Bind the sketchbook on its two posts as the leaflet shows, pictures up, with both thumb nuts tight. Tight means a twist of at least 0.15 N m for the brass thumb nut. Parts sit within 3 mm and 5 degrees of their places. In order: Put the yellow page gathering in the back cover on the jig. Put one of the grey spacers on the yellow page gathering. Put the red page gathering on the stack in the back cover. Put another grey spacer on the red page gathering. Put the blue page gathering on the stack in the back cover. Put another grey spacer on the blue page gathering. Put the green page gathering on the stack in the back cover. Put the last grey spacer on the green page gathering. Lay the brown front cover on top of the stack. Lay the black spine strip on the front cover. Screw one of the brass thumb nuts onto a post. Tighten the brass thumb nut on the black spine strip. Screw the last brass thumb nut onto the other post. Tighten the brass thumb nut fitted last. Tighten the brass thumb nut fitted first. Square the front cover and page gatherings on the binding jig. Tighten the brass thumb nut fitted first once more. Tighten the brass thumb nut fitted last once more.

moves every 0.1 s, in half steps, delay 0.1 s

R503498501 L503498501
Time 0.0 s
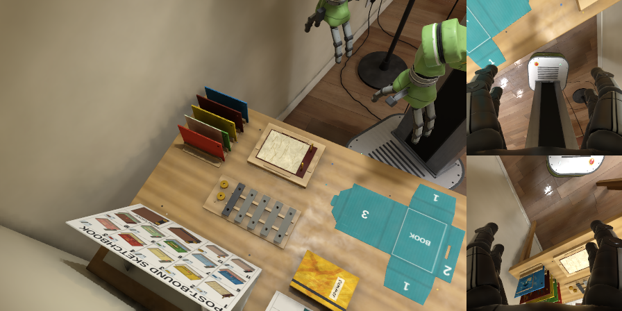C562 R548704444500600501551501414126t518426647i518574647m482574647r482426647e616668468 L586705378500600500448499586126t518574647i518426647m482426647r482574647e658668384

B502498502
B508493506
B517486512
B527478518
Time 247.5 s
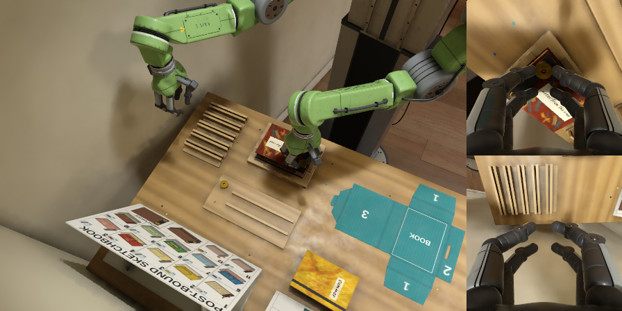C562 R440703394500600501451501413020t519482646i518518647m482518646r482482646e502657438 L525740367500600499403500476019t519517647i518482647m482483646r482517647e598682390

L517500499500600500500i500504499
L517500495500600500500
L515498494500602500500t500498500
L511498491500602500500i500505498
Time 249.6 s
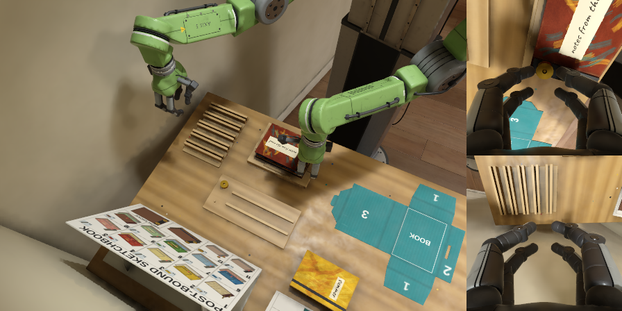C562 R440703394500600501451501413020t519482646i518518647m482518646r482482646e502657438 L530740362500600501524499597030t518524646i518479645m482476647r482524647e601676391

L502496504500488500500
L501494508500466500500
L501494513500438500500
L502498514500410500500
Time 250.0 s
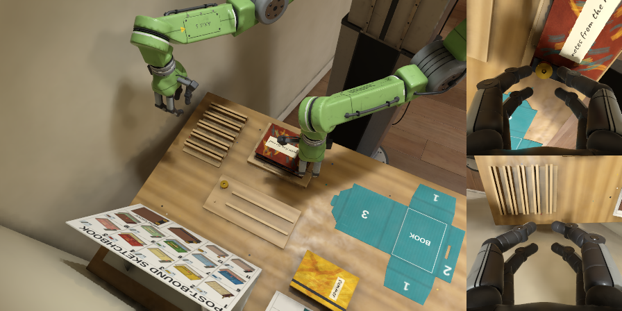C562 R440703394500600501451501413020t519482646i518518647m482518646r482482646e502657438 L530739363500600501508499600034t518525646i518475647m482475647r482525647e602676391

L500498515500392500500
L496498517500386500500
L491498515498384501500
L490500513498384501500
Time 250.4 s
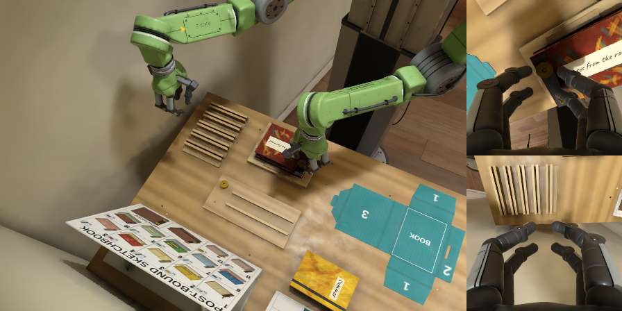C562 R440703394500600501451501413020t519482646i518518647m482518646r482482646e502657438 L529739366500600500438500579034t518525646i518475647m482475647r482525647e602678391

L487500510500384500500
L485500506501384502500
L486500502500384500500
L485498500500384500500
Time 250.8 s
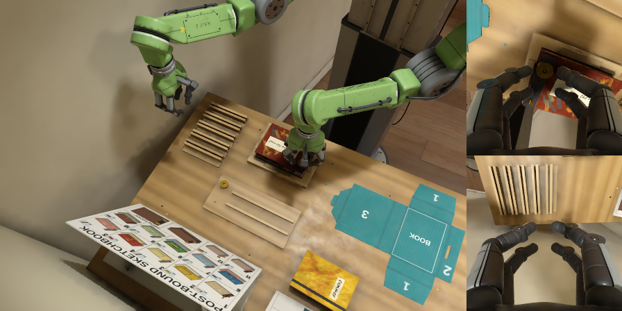C562 R440703394500600501451501413020t519482646i518518647m482518646r482482646e502657438 L526739367499600500400499508034t518525646i518475647m482475647r482525647e600681390

L486498497500386500500
L486498493498386501500
L487498490500384500500
L491498489500384500500
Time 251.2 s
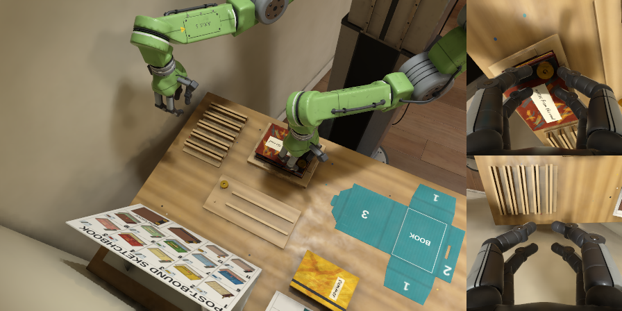C562 R440703394500600501451501413020t519482646i518518647m482518646r482482646e502657438 L523739366500600499425499434034t518525646i518475647m482475647r482525647e596683389

L494498485500384500500
L498500484498386501500
L501500482498386501500
L506500482500384500500
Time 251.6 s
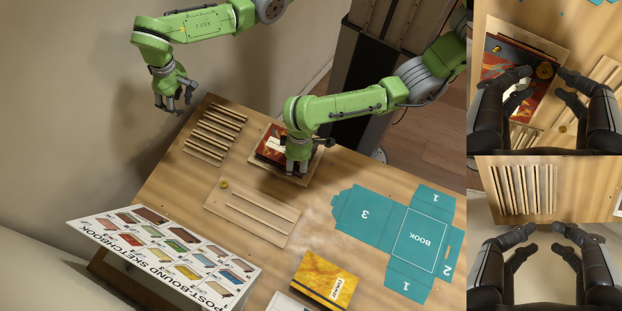C562 R440703394500600501451501413020t519482646i518518647m482518646r482482646e502657438 L522739363501600499497499400034t518525646i518475647m482475647r482525647e594685388

L508500484500384500500
L509498485500384500500
L513498490500386500500
L516498491498386501500
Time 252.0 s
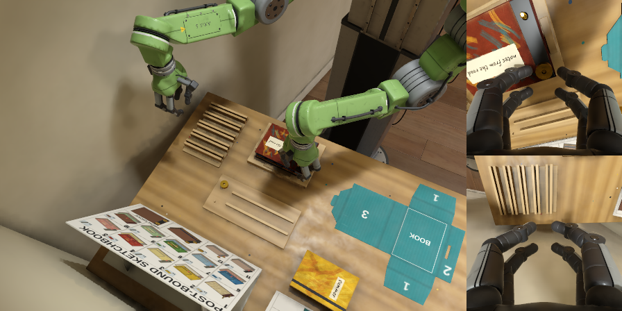C562 R440703394500600501451501413020t519482646i518518647m482518646r482482646e502657438 L523739360501600500571499430034t518525646i518475647m482475647r482525647e593687387

L517498495498386501500
L519500499500384500500
L520500500500384500500
L519502503500384500500
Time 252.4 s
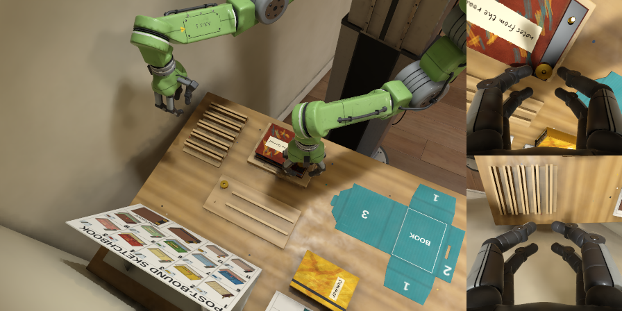C562 R440703394500600501451501413020t519482646i518518647m482518646r482482646e502657438 L526739359501600500600499503034t518525646i518475647m482475647r482525647e596689388

L516502506500398500500
L514504507500420500500
L509502505500448500500
L503500503500476500500
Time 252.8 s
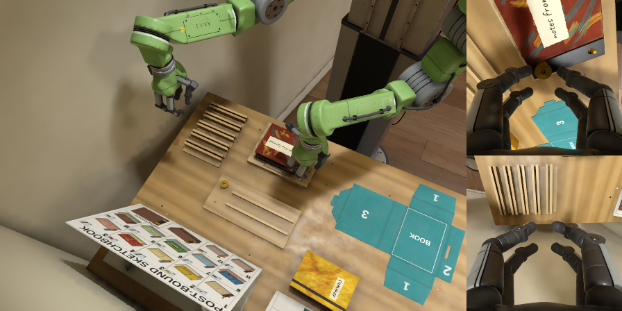C562 R440703394500600501451501413020t519482646i518518647m482518646r482482646e502657438 L529739360501600501577499564034t518525646i518475647m482475647r482525647e598690389

hold
L503500501
L503500501
Lt500496500i500505500m500505500r500495500
hold
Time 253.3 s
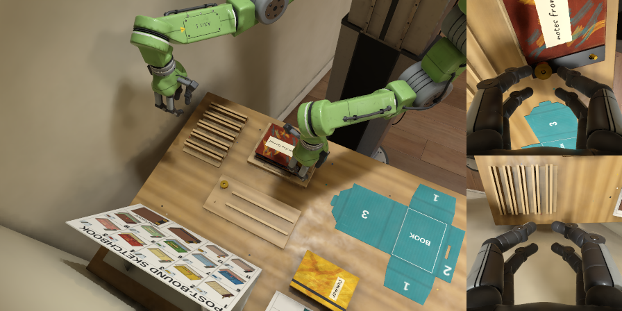C562 R440703394500600501451501413020t519482646i518518647m482518646r482482646e502657438 L529739360501600501573499568033t518525646i518475647m482475647r482525647e599690389

Lt500496500i500505500m500505500r500495500
Lt500496500i500505500m500505500r500495500
Lt501500500i500501500m500501500r500499500
Lt500497499i500507498m500506498r500494498
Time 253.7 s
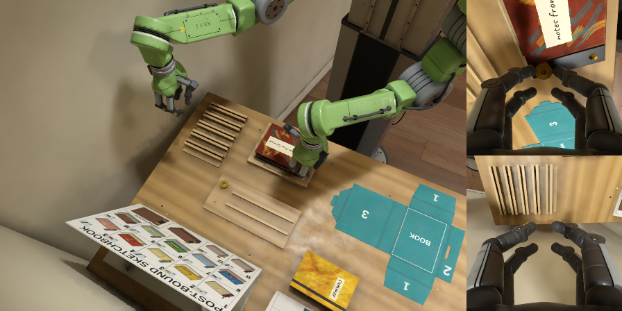C562 R440703394500600501451501413020t519482646i518518647m482518646r482482646e502657438 L529739360501600501573499568023t518519646i518480647m482482647r482518647e598690389

Lt500492497i500515494m500513495r500487494
Lt500486494i500522490m500520491r500479490
Lt500492497i500514494m500509496r500490496
Lt500491497i500515494m500504498r500496499
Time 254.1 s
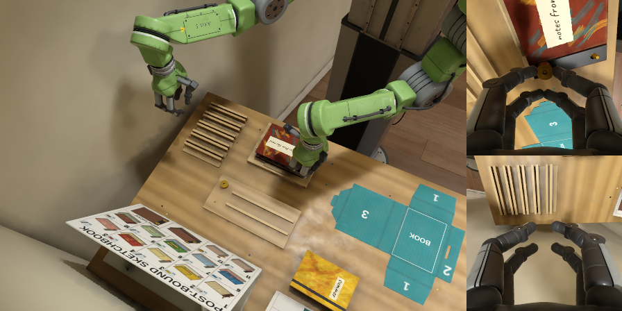C562 R440703394500600501451501413020t519482646i518518647m482518646r482482646e502657438 L529740360501600501573499568018t519518645i518483646m482494642r482506641e599690389

L500498500500510500500t500490496i500517493m500506498r500495498
L499500498500530500500t500488495i500519492m500508497r500493497
L496500495500554500500t500489496i500518493m500507497
L491500495500580500500i500517493m500506497r500494498
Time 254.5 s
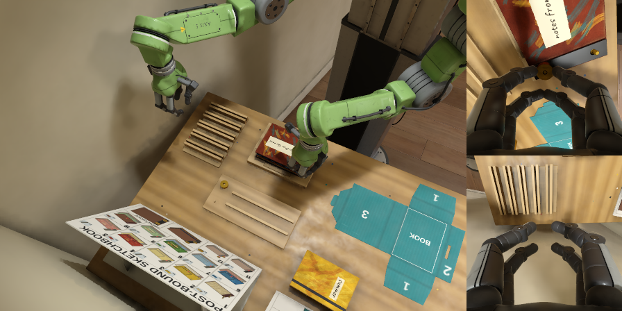C562 R440703394500600501451501413020t519482646i518518647m482518646r482482646e502657438 L528740360501600501582499558019t519518645i518483646m482494642r482506642e598690389

L489500494501596502500m500505498r500495498
L486500493501600502500t499491496i500514494m500504498
L486498493498602501500i500513495m500503498r500496498
L487498499500602500500t499493498i500509497m500500499r500499500
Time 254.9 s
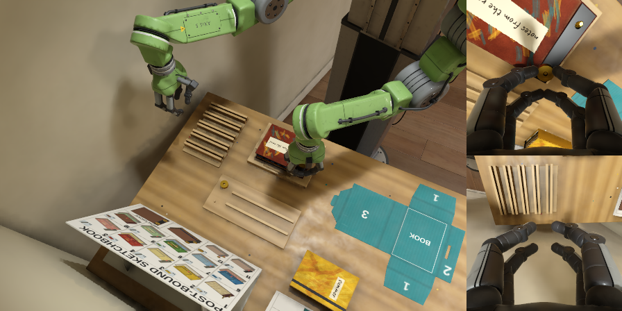C562 R440703395500600500451501413020t519482646i518518647m482518646r482482646e502657438 L526740359501600501600499496018t519518645i518484645m482494642r482506642e596689388

L489498505500602500500t499490497i500511496m500502499r500498499
L488498507500602500500t499488496i501516494m500507497r500494497
L487498510498602501500t499490496i501515494m500507497
L487498510501602502500t499492497i501511496m500505498r500496498
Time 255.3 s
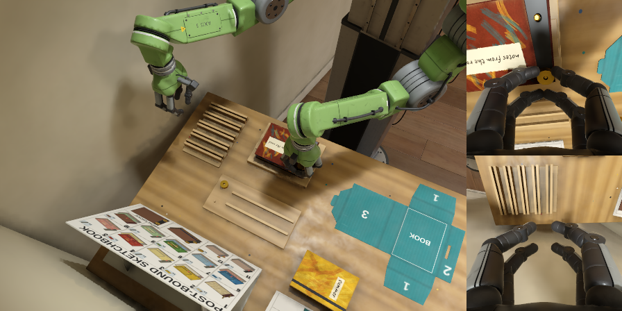C562 R440702394500600501451501413020t519482646i518518647m482518646r482482646e502657438 L523739360502600500573499431009t519515645i518489644m482494642r482505641e594688387

L489498511501600502500t500494499i500507498m500504500r500496500
L493498514500600500500t500498500i500502500m500500501r500500501
L499500518500602500500t500501502i500497502m500497502r500503502
L502498516501602502500i500497502m500498502r500502502
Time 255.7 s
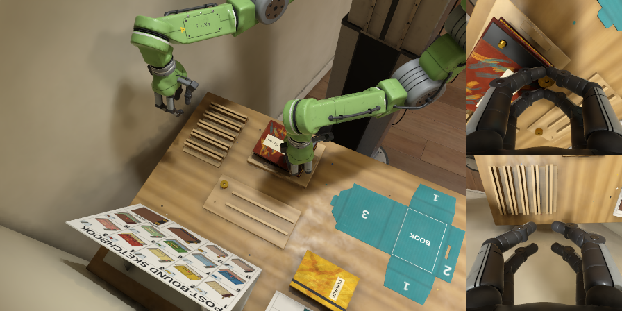C562 R440703394500600501451501413020t519482646i518518647m482518646r482482646e502657438 L521739362501600499510499401000t519509643i518495642m482494643r482505642e593687388

L507498517501600502500t499503502i500496503m500497502r500503502
L508498514500600500500t499505502i500493503m500495502r500506502
L510500513500602500500t499508502i500489503m500491502r500510502
L512500512500602500500r500508502
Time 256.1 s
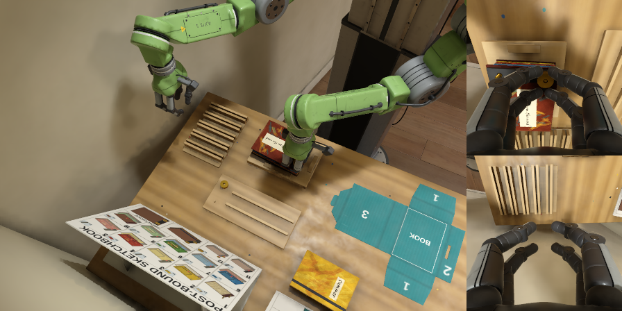C562 R440702394500600501451501413020t519482646i518518647m482518646r482482646e502657438 L522739365500600499443500418008t518513646i518489645m482490645r482510645e594685388

L514502514500602500500t500504501i500495501
L514502512500600500500t500502501
L515500509500600500500
L518500506500600500500
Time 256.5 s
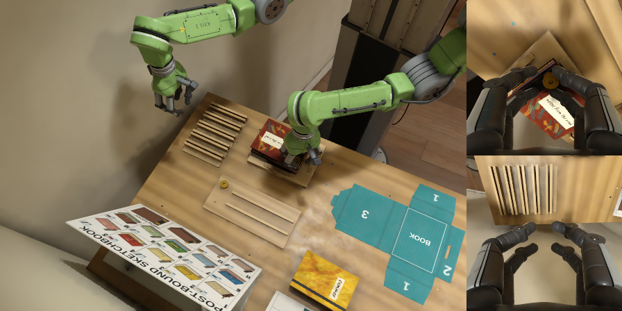C562 R440703394500600501451501413020t519482646i518518647m482518646r482482646e502657438 L524739367500600499403500475019t519518647i518483647m482484646r482516646e597684389

L518500501500602500500
L518500497502602499500
L517500495502600499500t499500500
L517500493500600500500
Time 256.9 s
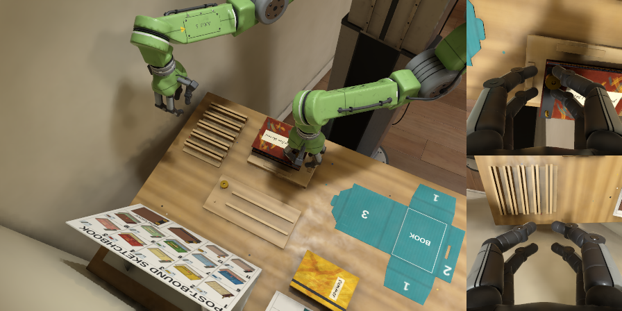C562 R440703394500600501451501413020t519482646i518518647m482518646r482482646e502657438 L527739367500600500411500545020t519519647i518483647m482483646r482518647e600682390

L513500490500602500500t500499499
L511500489500602500500
L509500485500602500500
L506500484501600502500
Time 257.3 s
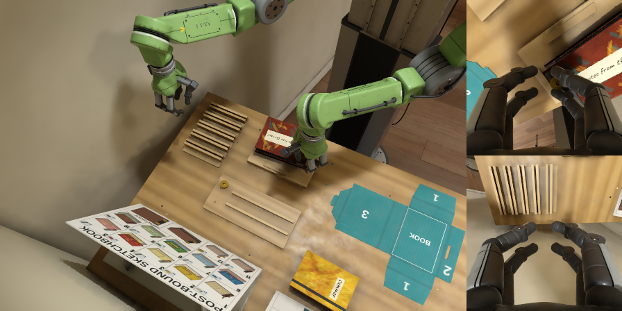C562 R440703394500600501451501413020t519482646i518518647m482518646r482482646e502657438 L529739365500600501462499592018t519517646i518483647m482483646r482518647e602680391

L505500485500590500500
L504500490500572500500
L501498493498546501500
L503500497500522500500t499500501
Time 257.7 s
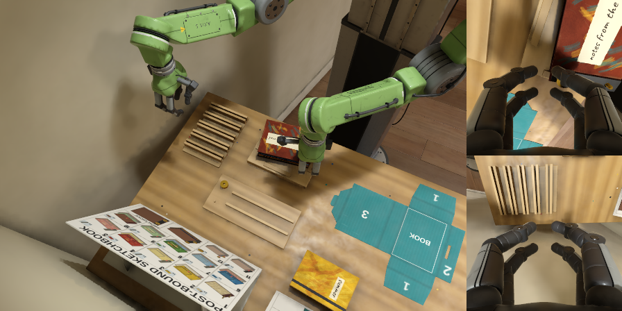C562 R440703394500600501451501413020t519482646i518518647m482518646r482482646e502657438 L530739362500600501519499598018t519517646i518483647m482483646r482517647e601678391

L504500500500506500500
hold
hold
L506502500
Lt499506500i500495500m500495500r500505500
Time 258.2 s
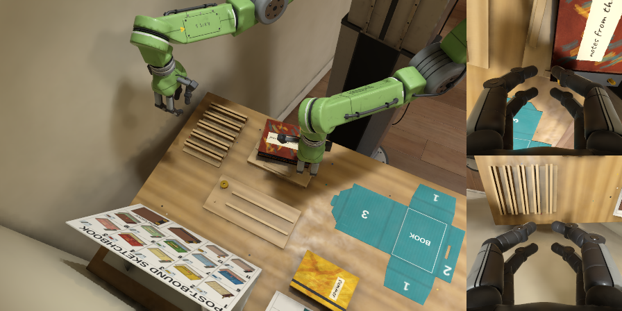C562 R440703394500600501451501413020t519482646i518518647m482518646r482482646e502657438 L529739362500600501524499597018t519517647i518483647m482483646r482517647e601678391

Lt499511500i500492500m500492500r500508500
Lt499512500
Lt499510500
Lt499507500
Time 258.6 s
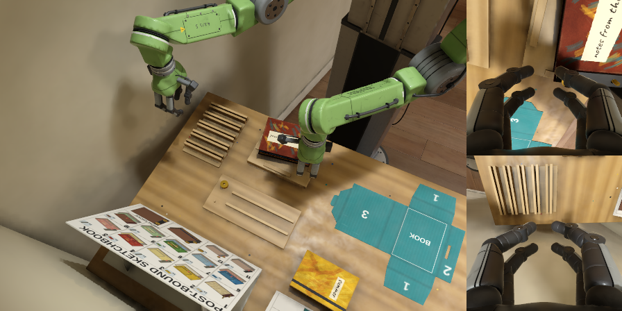C562 R440703394500600501451501413020t519482646i518518647m482518646r482482646e502657438 L530740362500600501524499597032t518524646i518476647m482477646r482523647e601678391

Lt499504500
Re499502498 L504498505500488500500e500488500
L506494508500466500500t500501501
L505494513500436500500t500500501
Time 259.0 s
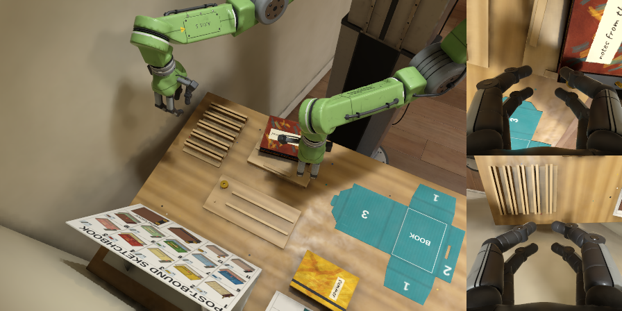C562 R440703394500600501451501413020t519482646i518518647m482518646r482482646e502658438 L530740362500600501521499598038t518529646i518475647m482475646r482525647e602677391

L502496514500408500500t500498501
L496496517498392501500t501496500
L492498518498386501500
L490500517500384500500t501497499
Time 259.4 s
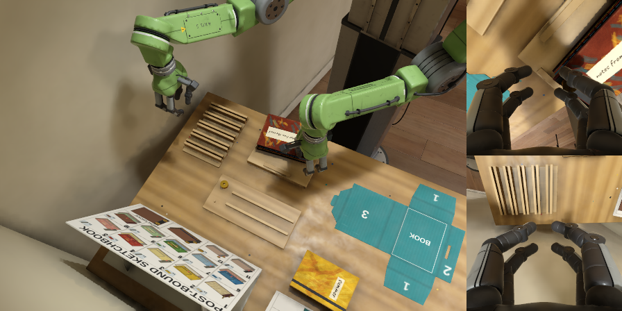C562 R440702394500600501451501413020t519482646i518518647m482518646r482482646e502658438 L530739364500600500464500593037t518528647i518475647m482475646r482523646e602678391

L486500514500384500500r500503501
L485500511500384500500t500499500
L483502507500384500500r500504501
L484502502500384500500
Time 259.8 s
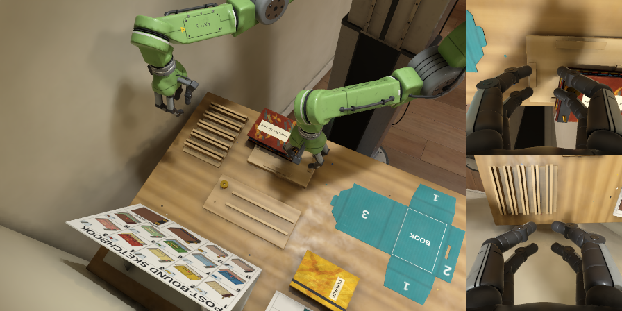C562 R440703394500600501451501413020t519482646i518518647m482518646r482482646e502658438 L527739367500600500408500538034t519525646i518475647m482475646r482523646e601680390

L484500498500386500500
L485498495498386501500r500503500
L485498491498384501500
L488498488500384500500
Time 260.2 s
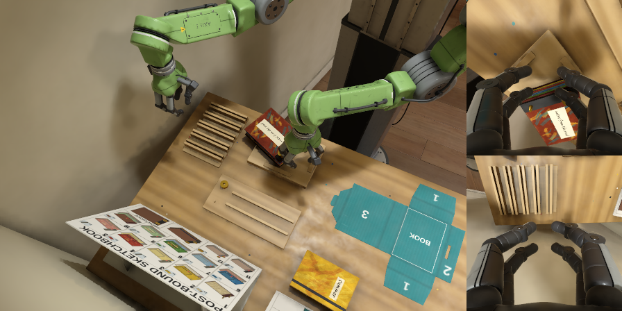C562 R440703394500600501451501413020t519482646i518518647m482518646r482482646e502658438 L524739367500600499409500459034t519525647i518475647m482475646r482526647e597683389

L492498486500384500500r500499500
L496498484500384500500r500498500
L498500484500386500500
L499500483500386500500
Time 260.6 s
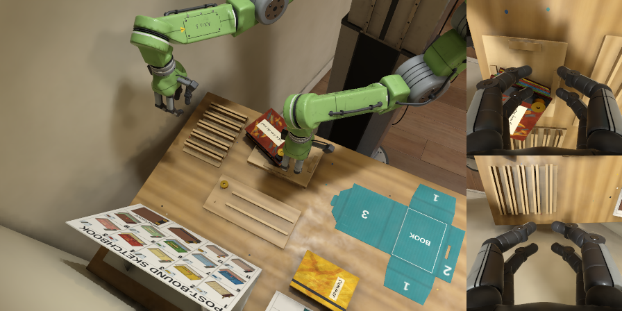C562 R440703394500600501451501413020t519482646i518518647m482518646r482482646e502658438 L522739364501600499468499405034t519525647i518475647m482475646r482526647e594685388

L505500485500386500500
L509498485498384501500
L512498486498384501500
L512498488500384500500
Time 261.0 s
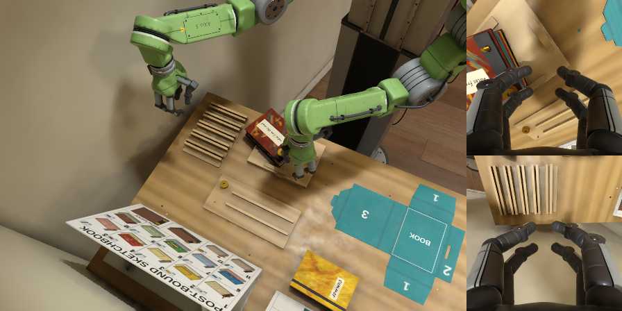C562 R440703394500600501451501413020t519482646i518518647m482518646r482482646e502658438 L522739361501600500546499411034t519525647i518475647m482475646r482525647e593686388

L518498490500384500500
L521500493500384500500
L521498498500386500500
L520500500500386500500
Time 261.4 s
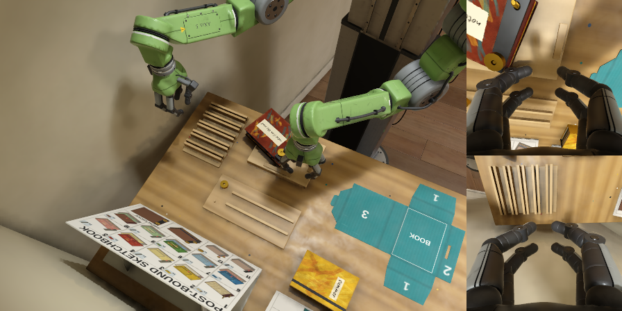C562 R440703394500600501451501413020t519482646i518518647m482518646r482482646e502658438 L525739359501600500596499473034t519525647i518475647m482475646r482525647e595688388

L519502503500386500500
L516504506500396500500
L512504508500418500500
L507502506500448500500
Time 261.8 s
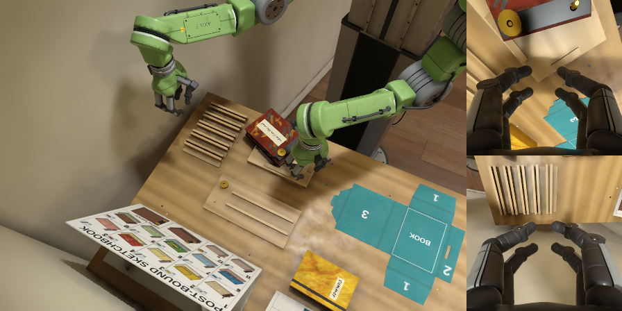C562 R440703394500600501451501413020t519482646i518518647m482518646r482482646e502658438 L528739359500600501587499549034t519525647i518475647m482475646r482525647e598689389

L503502503500476500500
L503500501
hold
hold
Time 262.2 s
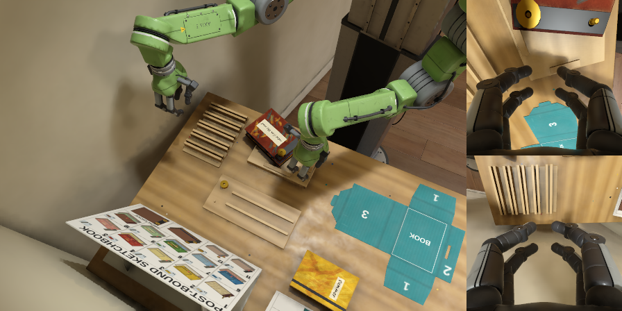C562 R440703394500600501451501413020t519482646i518518647m482518646r482482646e502658438 L529740360500600501573499568034t519525647i518475647m482475646r482525647e599690389

hold
Re494520496
Re491536493 Le498504501
Re491540493 Le500498500
Re491530493 Le500490500
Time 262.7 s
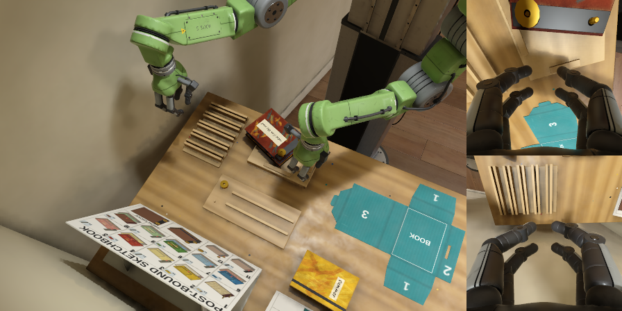C562 R440703394500600501451501413020t519482646i518518647m482518646r482482646e502661437 L529740360500600501573499568034t519525647i518475647m482475646r482525647e599691389

Re491530493 Le500496500
hold
hold
hold
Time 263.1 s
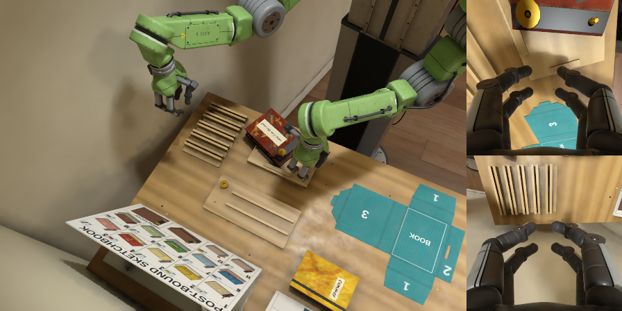C562 R440702394500600500451500413020t519482646i518518647m482518646r482482646e500667436 L529740360500600501573499568034t519525647i518475647m482475646r482525647e599690389

R508506499500494500500t500496500i500504500m500504500r500496500 Le500486500
R514514496500488500500t500490500i500509500m500509500r500491500
R521524493497478499500t500486500i500514500m500514500r500486500e516506506 L501498502
R527536491497470499500t500484500i500517500m500517500r500483500 L502500499
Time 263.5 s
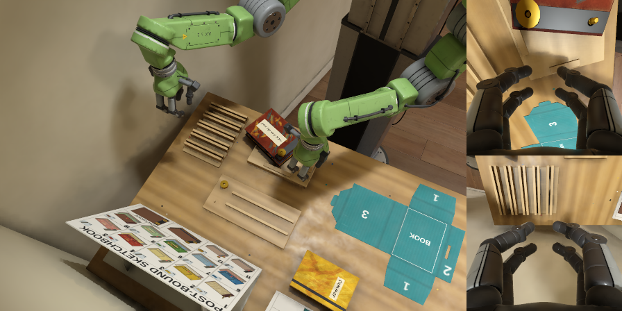C562 R441704394500600501455501411028t519478646i518521647m482522646r482479647e501667436 L529739360500600501573499568034t519525647i518475647m482475646r482525647e599688389

R531542491497464499500t500483500i500518500m500518500r500482500 L502496499
R533546491496462500500t500483500i500519500m500518500r500481500 L503496501
R530546490496462500500t500483500i500519500m500518500r500481500 L503494501
R528544488496462500500t500483500i500518499m500518500r500482500 L500494500
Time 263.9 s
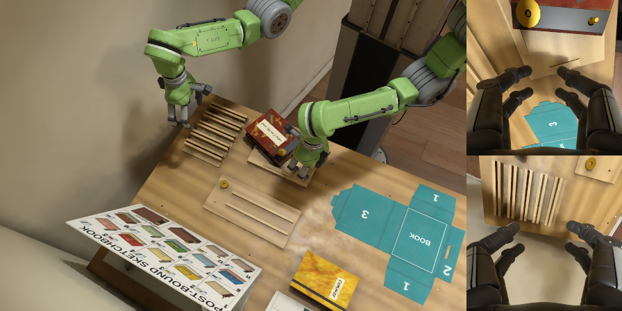C562 R446712392501600499477499403070t519457647i518542647m482542647r482458647e505671438 L529739360500600501573499568034t519525647i518475647m482475646r482525647e599687390

R528542488497462499500t500483500i500518499m500518500r500482500
R528538490497460499500t500482500i500518500m500518500r500482500 L500496500
R529528497496460500500t500486500i500514500m500514500r500486500
R530520500494462500500 L503496501
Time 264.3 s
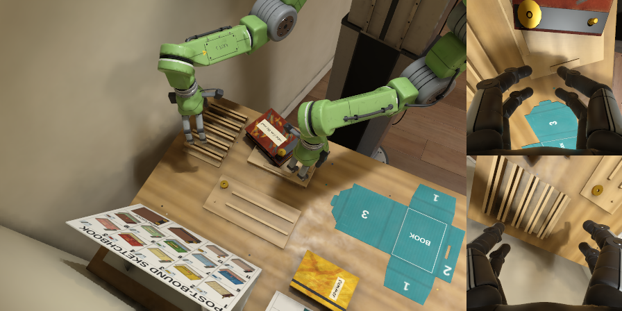C562 R452721389503600497504497400117t519433647i518566647m482566647r482434647e509675440 L529738360500600501573499568034t519525647i518475647m482475646r482525647e599687389

R534516503494462500500m500503500r500498500 L503496501
R536516504496462500500 L501494502
R537516506496462502500
R535514505496462502500 L501496502
